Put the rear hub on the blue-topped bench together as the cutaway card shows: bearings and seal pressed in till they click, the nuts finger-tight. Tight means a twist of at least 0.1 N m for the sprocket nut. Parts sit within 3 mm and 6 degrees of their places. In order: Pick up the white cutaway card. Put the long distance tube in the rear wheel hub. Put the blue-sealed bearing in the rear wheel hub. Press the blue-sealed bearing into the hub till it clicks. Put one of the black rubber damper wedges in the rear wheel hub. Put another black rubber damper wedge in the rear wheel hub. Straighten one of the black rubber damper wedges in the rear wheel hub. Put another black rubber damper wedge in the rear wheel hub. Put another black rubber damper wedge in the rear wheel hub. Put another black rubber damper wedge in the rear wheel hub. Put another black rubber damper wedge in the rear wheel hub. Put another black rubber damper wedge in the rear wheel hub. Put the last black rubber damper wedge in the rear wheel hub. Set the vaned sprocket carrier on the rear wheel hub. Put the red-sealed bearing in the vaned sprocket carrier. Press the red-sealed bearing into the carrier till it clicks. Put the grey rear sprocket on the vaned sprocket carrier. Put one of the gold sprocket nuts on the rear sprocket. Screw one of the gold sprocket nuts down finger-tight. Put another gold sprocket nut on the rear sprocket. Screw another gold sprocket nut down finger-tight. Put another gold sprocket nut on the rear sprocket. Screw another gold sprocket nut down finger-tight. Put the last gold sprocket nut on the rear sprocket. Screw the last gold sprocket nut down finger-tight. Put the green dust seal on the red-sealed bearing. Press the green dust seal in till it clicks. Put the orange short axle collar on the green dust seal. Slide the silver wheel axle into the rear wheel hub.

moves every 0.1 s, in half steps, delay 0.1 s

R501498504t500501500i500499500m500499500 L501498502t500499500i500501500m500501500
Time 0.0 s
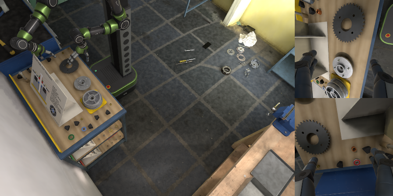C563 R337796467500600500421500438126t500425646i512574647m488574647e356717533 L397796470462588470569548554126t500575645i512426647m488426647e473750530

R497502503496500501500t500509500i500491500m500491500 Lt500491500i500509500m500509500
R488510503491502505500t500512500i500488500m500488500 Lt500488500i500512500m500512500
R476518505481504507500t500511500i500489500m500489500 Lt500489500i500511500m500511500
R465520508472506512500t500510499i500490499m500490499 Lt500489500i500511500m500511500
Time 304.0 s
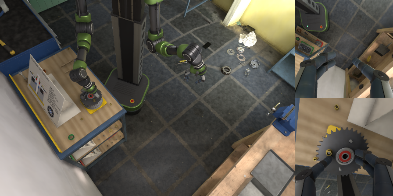C563 R427799401485599507410483541056t500463646i512535647m488536646e418734490 L589744407500600500593500464040t500529645i512472647m488472646e534738471

R501498473
R490498472
R478498481t500502499
R471500494t500504499
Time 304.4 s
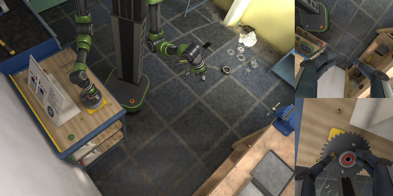C563 R428799397485599507410483541058t500460646i512535647m488536646e418733486 L590744406500600500593500464040t500529645i512472647m488472646e534738471

R473500493t500505499
R483498490t500507499
R517498495t500508499
R550498507t500506500
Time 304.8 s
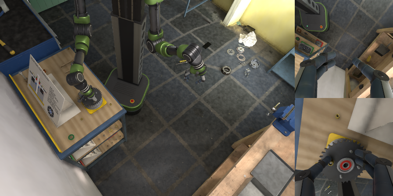C563 R424799394485599507410483541055t500463645i512535647m488536646e417732484 L589744406500600500593500464040t500529645i512472647m488472646e534738471

R539500535t500500501
R504500557
R479500545t500497500
R479498514t500499500
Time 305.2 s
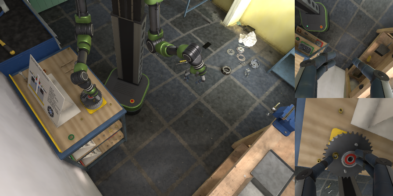C563 R429799400485599507410483541055t500464646i512535647m488536646e418735491 L590744406500600500593500464040t500529645i512472647m488472646e534738471

R492498488
R502498477
R501498473
R490498472
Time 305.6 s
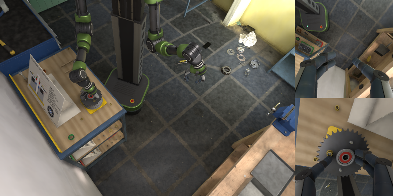C563 R428799400485599508410483541056t500462646i512535647m488536646e418733488 L589744407500600500593500464040t500529645i512472647m488472646e534738471

R478498481
R471500494t500504500
R473500493t500505500
R483500490t500507499
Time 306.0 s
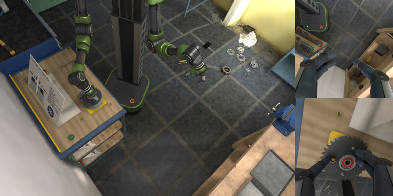C563 R426799395485599507410483541060t500458646i512535647m488536646e417732485 L590744406500600500593500464040t500529645i512472647m488472646e534738471

R517500495t500508499
R550498507
R539498535t500499500
R504498557
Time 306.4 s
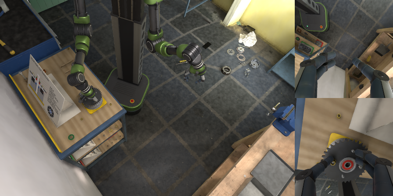C563 R429799395485599507410483541052t500466645i512535647m488536646e419732485 L589744406500600500593500464040t500529645i512472647m488472646e534738471

R479498545
R480498516
R492500488
R502500477
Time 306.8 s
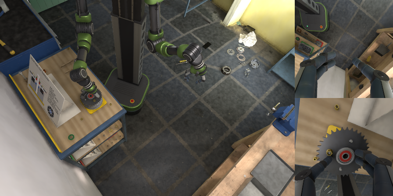C563 R427799401485599507410483541055t500463645i512535647m488536646e418734490 L590744407500600500593500464040t500529645i512472647m488472646e534738471

R501500473
R490498472t500499501
R478498479
R471500492t500503500
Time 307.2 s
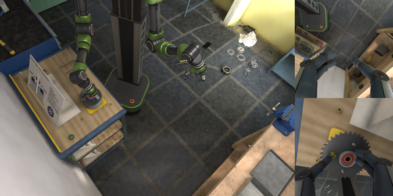C563 R428799397485599507410483541058t500460646i512535647m488536646e418732485 L590744406500600500593500464040t500529645i512472647m488472646e534738471

R473500493t500505500
R483500490t500507500
R517500495t500507500
R550498509
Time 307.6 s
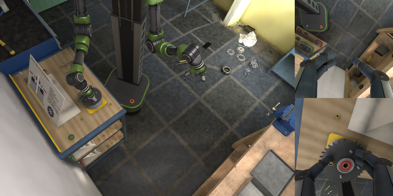C563 R424799394485599507410483541055t500463646i512535647m488536646e417732484 L589744406500600500593500464040t500529645i512472647m488472646e534738471

R539498537t500500499
R504498557t500499499
R479500545t500498500
R479498514
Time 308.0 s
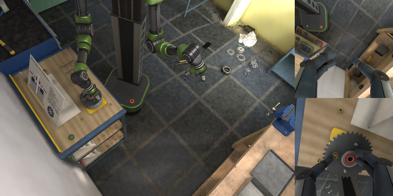C563 R429799400485599507410483541055t500464645i512535647m488536646e418735491 L590744406500600500593500464040t500529645i512472647m488472646e534738471

R492500488
R504498476
R501498473
R490498472
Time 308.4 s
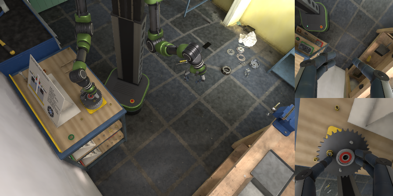C563 R428799400485599508410483541055t500463646i512535647m488536646e418734489 L589744407500600500593500464040t500529645i512472647m488472646e534738471

R478500479
R470502490
R473500493t500504499
R483498492t500506499
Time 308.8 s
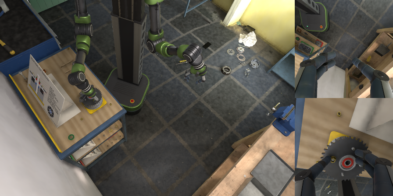C563 R426799395485599507410484541059t500459646i512535647m488536646e417732485 L590744406500600500593500464040t500529645i512472647m488472646e534738471

R520498498t500506499
R553498504t500502500
R554500506t500499500
Rt500498501
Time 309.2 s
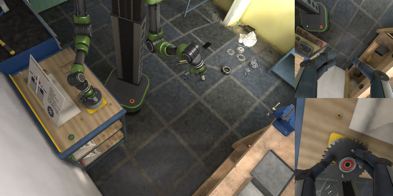C563 R428799394485599507410483541053t500465645i512535647m488536646e418732484 L589744406500600500593500464040t500529645i512472647m488472646e534738471

hold
R499498502
hold
hold
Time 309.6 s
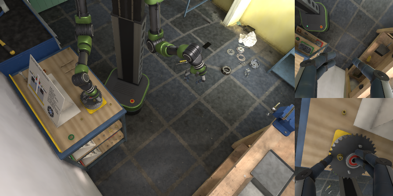C563 R432799395485599507410483541055t500463646i512535647m488536646e419732484 L590744406500600500593500464040t500529645i512472647m488472646e534738471

hold
hold
hold
hold
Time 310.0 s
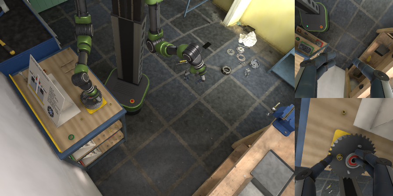C563 R432799395485599507410483541055t500463646i512535647m488536646e419732484 L589744406500600500593500464040t500529645i512472647m488472646e534738471

hold
hold
hold
Rt500516500i500488501m500518500
Rm500515501
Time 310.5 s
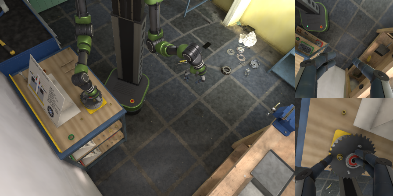C563 R432799395485599507410483541055t500463646i512535647m488536646e419732484 L589744406500600500593500464040t500529645i512472647m488472646e534738471

Ri500488500m500519499
Ri500492499m500519497
Rt500504499i500495499m500519496
Rt500506498m500519495
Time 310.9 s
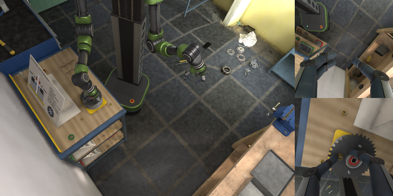C563 R432799395485599507410483541046t500477646i512522647m488560646e419732484 L590744406500600500593500464040t500529645i512472647m488472646e534738471

Rt500507498m500517494
Rt500507498m500514495
Rt500505499m500510497
Rt500501500m500507498
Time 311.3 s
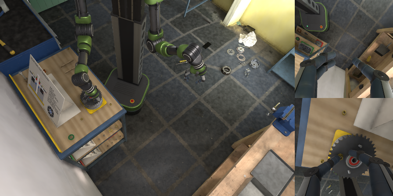C563 R432799394485599507410483541050t500484644i512520647m488581639e419732484 L590744406500600500593500464040t500529645i512472647m488472646e534738471

Rt500497502m500506498
Rt500492503m500506498
Rt500489503m500506498
R499502504500498500500t500487503m500506498
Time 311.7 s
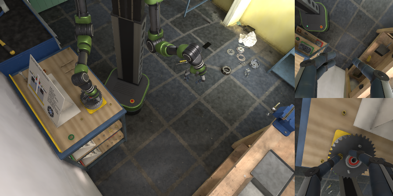C563 R432799395485599507410483541059t500478647i512520647m488588637e419732484 L589744406500600500593500464040t500529645i512472647m488472646e534738471

R499496502499492498500t500491501m500506498
R499490502498484499500t500500499m500506497
R499490502497468497500t500507498m500506496
R499492504498452494500t500508498m500507495
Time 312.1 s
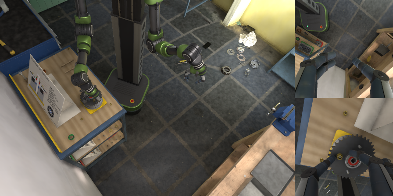C563 R432798395485599506408484536069t500471647i512520647m488595634e419732484 L589744406500600500593500464040t500529645i512472647m488472646e534738471

R499494504500438492500t500506499
R499494504500432492500m500505496
R501494504500428492500m500504497
R501496504502426491500
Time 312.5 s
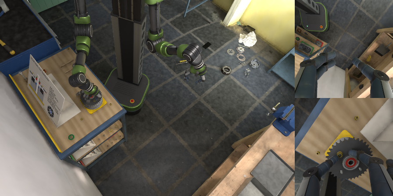C563 R432797395488599500401488499065t500479646i512520647m488601630e418731482 L589744406500600500593500464040t500529645i512472647m488472646e534738471

R501496504502426491500
R501494504502426493500
R502494506504432493500
R502496506505440495500
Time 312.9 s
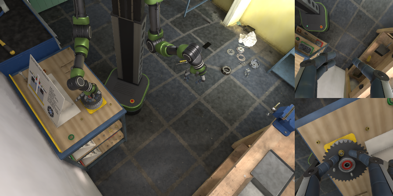C563 R432797395495600497413494451066t500479646i512520647m488604628e418726474 L589744406500600500593500464040t500529645i512472647m488472646e534738471

R501500504505454495500
R499502504503468497500
R499504502
R499506502500492500500
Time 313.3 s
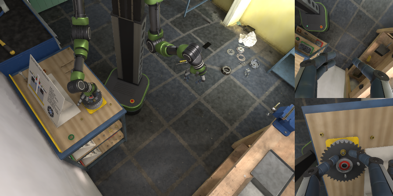C563 R433797395498600498426497432066t500479646i512520647m488604628e418723470 L589744406500600500593500464040t500529645i512472647m488472646e534738471

R499510502
R499512502
R499512502
R499512502
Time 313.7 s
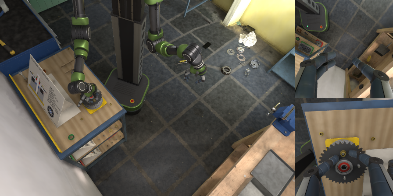C563 R433799395498600498427497431066t500479646i512520647m488604628e419723469 L589744406500600500593500464040t500529645i512472647m488472646e534738471

hold
hold
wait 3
Rt500509500i500491500
Rt500520494i500483493
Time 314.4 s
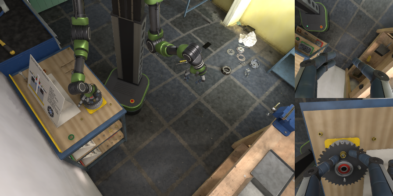C563 R433800395498600498427497431064t500480646i512519647m488604628e419722469 L589744406500600500593500464040t500529645i512472647m488472646e534738471

Rt500521492i500483493
Rt500522489i500483492
Rt500523486i500484491
Rt500522485
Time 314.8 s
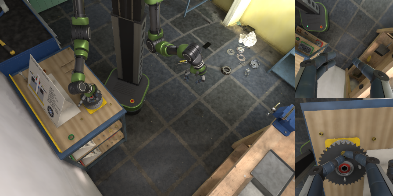C563 R433800396498600498427497431046t500494642i512510644m488604628e419722469 L590744406500600500593500464040t500529645i512472647m488472646e534738471

Ri500483491
Rt500521486
hold
hold
R496502501500516500500
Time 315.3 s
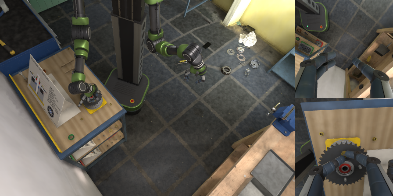C563 R433800396498600498428497431046t500495641i512511643m488604628e419722469 L590744406500600500593500464040t500529645i512472647m488472646e534738471

R496502501500528500500
R496502501500538500500
R496502501500540500500
R496504501500542500500
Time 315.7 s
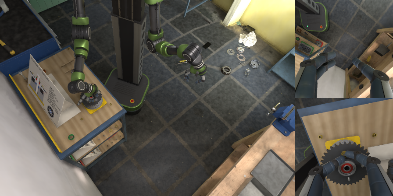C563 R433800396497600498418497443046t500495641i512511643m488604628e418724471 L590744406500600500593500464040t500529645i512472647m488472646e534738471

R496504501500540500500
R496502501500528500500
hold
hold
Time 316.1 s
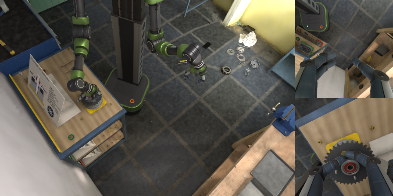C563 R434800396497600499408497461046t500495641i512511643m488604628e418726474 L590744406500600500593500464040t500529645i512472647m488472646e534738471

hold
hold
R494504502498516501500
R494504502498526501500
R494502502500526500500
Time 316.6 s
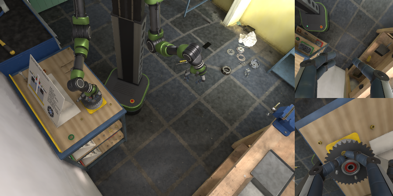C563 R434800396497600499406497466046t500495641i512511643m488604628e417727475 L590744406500600500593500464040t500529645i512472647m488472646e534738471

R494502502
hold
hold
hold
R494504502501514502500
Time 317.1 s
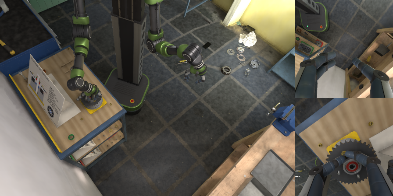C563 R434800396497600499404497473046t500495641i512512643m488604628e417728477 L590744406500600500593500464040t500529645i512472647m488472646e534738471

R497504503501526502500
R495502504500526500500
hold
hold
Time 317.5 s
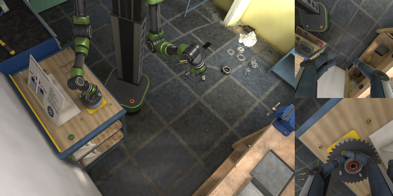C563 R434800396497600500401497483046t500495641i512512643m488604628e417729478 L590744406500600500593500464040t500529645i512472647m488472646e534738471

hold
R494504502501516502500
R496504501501526502500
R495502504500526500500
